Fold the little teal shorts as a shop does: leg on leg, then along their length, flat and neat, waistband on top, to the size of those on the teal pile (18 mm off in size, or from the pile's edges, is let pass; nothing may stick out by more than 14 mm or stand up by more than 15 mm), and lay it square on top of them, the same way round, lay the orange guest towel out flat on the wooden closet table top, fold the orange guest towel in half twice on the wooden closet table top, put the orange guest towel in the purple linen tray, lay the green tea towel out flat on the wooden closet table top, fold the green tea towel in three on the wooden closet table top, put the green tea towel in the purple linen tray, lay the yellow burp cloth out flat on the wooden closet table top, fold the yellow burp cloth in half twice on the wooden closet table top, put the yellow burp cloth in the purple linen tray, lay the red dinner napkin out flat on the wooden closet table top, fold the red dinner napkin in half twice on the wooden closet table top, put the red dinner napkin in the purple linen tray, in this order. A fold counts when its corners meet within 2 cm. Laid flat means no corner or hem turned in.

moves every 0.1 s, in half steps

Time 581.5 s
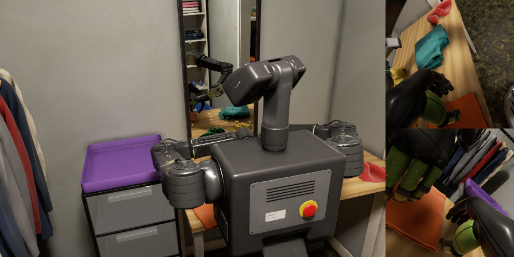C523 R545675526468594487413465466041t515519624i521574626m504575625r487575622l473577609e632622493 L558669492485598491417483447039t515480625i521426625m504426625r488426622l472423609e469623474

L499498496
R496496498
L496498498
hold
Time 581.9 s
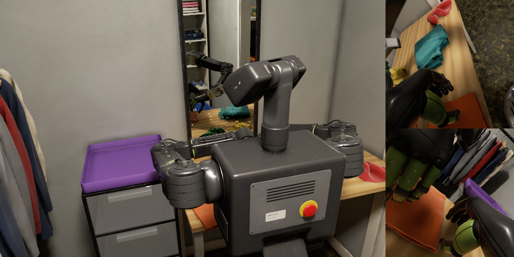C523 R545675526468594488413465466041t515519624i521574626m504575625r487575622l473577609e632622493 L558669492485598491417483447039t515480625i521426625m504426625r488426622l472423609e469623474

hold
hold
R499504496502500496500 L489498491
R501512494504500492500 L477498485
R500518493503502488500 L460498480500500497500
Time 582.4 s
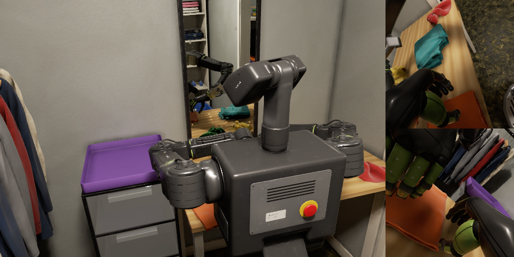C523 R545677526470595489412468466041t515519624i521574626m504575625r487575622l473577609e632622493 L555669491485598491417483447039t515480625i521426625m504426625r488426622l472423609e466623473

R500520493505502486500 L451498477
R500522493505502484500 L451498477502500499500
R502522493507502482500 L459498478502500499500
R501522494507502482500 L468496484
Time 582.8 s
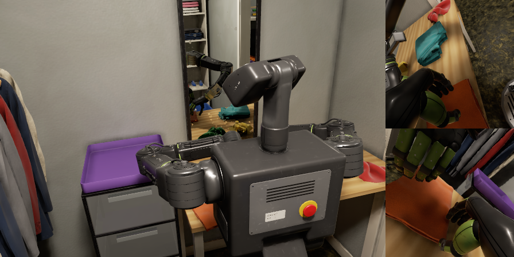C523 R546682525482598493408480466041t515519624i521574626m504575625r487575622l473577609e631620494 L546669487487599492417485447039t515480625i521426625m504426625r488426622l472423609e456624468

R501522494507502485500 L476496488500500497500
R498520497506502488500 L484496492
R498518497503502490500 L491498494
R498518497e489498505
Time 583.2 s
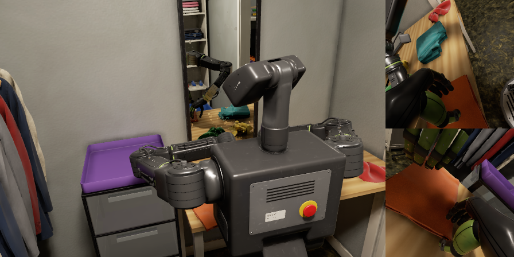C523 R546687525491600496406490467041t515519624i521574626m504575625r487575622l473577609e629620495 L542669485488599492417486447039t515480625i521426625m504426625r488426622l472423609e452625466

R499520498502500499500
R499520498
R500516497
R500510497
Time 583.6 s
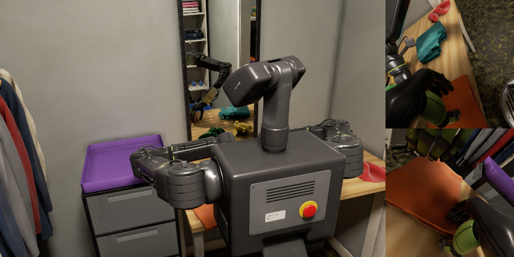C523 R546691525491600497406491467041t515519624i521574626m504575625r487575622l473577609e628621495 L542669485488599492417486447039t515480625i521426625m504426625r488426622l472423609e452625466

Ri499501500
Rm499501500
Rt500501500i499500499m499500500r500499500l500499500
R499504498
R498504497t501503500i500496500m500496500r500497500l500497500
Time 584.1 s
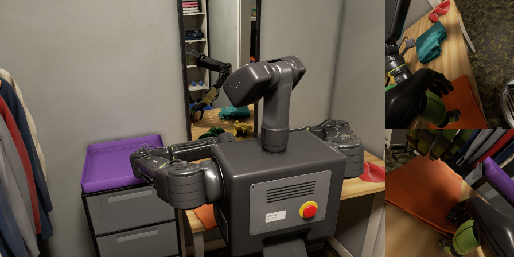C523 R546691525491600497406491467041t515519624i520575625m504575625r487574622l473576609e628621495 L542669485488599492417486447039t515480625i521426625m504426625r488426622l472423609e452625466

Rt501505500i500497500m500499500r500495500l500495500
R495504496t501510499i500495500m500498500
R495504496t501516497i500492499m500497499r500496500l500496500
R494502495t501512498m500497500r500497500l500497500
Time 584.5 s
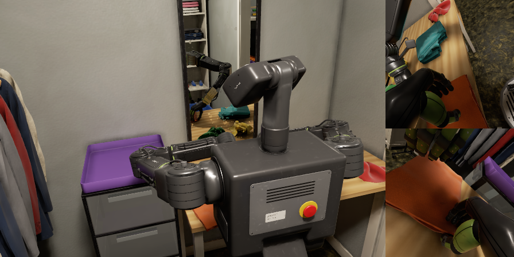C523 R545692525491600497406490467024t516531623i521570625m504571624r487569622l473571609e628621495 L542669485488599492417486447039t515480625i521426625m504426625r488426622l472423609e452625466

R494502495t501512497i500492499m500496500r500496500l500496500
R494502495t501509498i500492499m500496500r500496500l500496500
R494502495t500508498i500492499m500496500r500496500l500496500
R494502495t500505499i500493499m500496500r500496500l500496500
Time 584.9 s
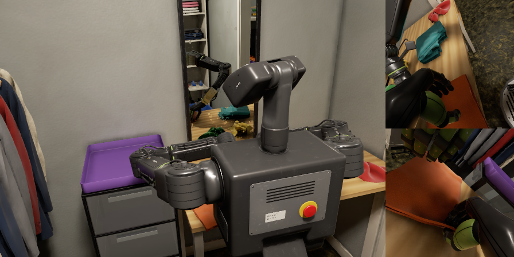C523 R544691524491600497406490467008t516541621i521563625m504565624r487564622l472566609e627621495 L542669485488599492417486447039t515480625i521426625m504426625r488426622l472423609e452625466

R495502496t500504499i500493498m500497500r500496500l500496500
R495502496t500504499i500494498m500497500l500496500
R495502496t500505499i500494499r500497500
R494502495
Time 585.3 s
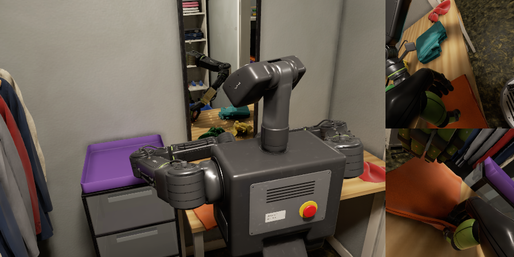C523 R543692524491600497406490467004t516541621i521560624m504561623r487560622l472562609e626621496 L542669485488599492417486447039t515480625i521426625m504426625r488426622l472423609e452625466

R494502495t500506498i500495499m500499500r500498500l500498500
R494502495t500507498i500495499m500498501r500498500
Rm500498500l500498500
Ri500494498
Rt501509497m500498500r500498500l500498500 L499498498
hold
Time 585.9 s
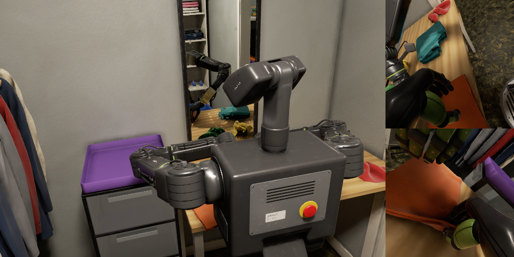C523 R542691524491600497406491467003t516541622i521559624m504559624r487557622l472559609e626621496 L542669485488599492417486447039t515480625i521426625m504426625r488426622l472423609e452625466

hold
R499502496498500501500i499493499
R499502496496500505500
R500498497497500510500i499493498m500498499r500499500l500499500
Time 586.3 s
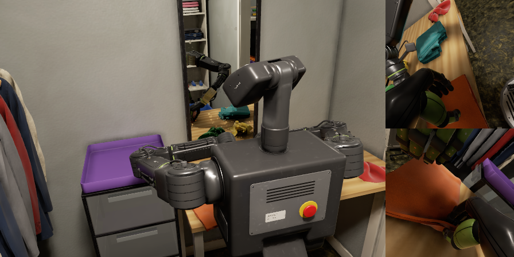C523 R542691523488599496406487467003t516540622i521558625m504559624r487556622l472558609e626622495 L542669485488599492417486447039t515480625i521426625m504426625r488426622l472423609e452625466

R500494497497500512500t501511496i500493497m500497499
R499486498495500516500l500499500
R497480500495500516500r500499500
R496474501495500514500
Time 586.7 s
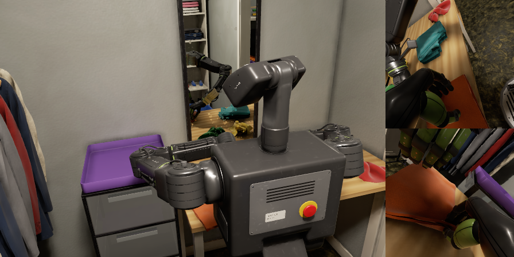C523 R541688523477597492408476468002t516541622i521559625m504559624r487555622l472557609e629625494 L542669485488599492417486447039t515480625i521426625m504426625r488426622l472423609e452625466

R496468501495500514500
R496462501495500516500e503500498
R494460502495500516500e504498499
R493464500497500512500
